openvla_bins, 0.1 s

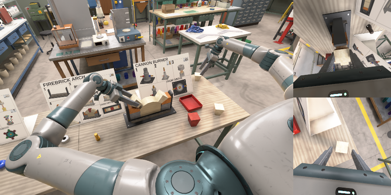R 455 -222 1112, -30 65 69, 20 -67 72, 80. L -68 19 778, 68 35 64, -34 -62 70, 56. Base. Camera 693, -4 -74 -68

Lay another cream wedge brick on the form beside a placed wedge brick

127 130 130 128 128 128 159 129 130 129 128 128 128 91 128 128 128
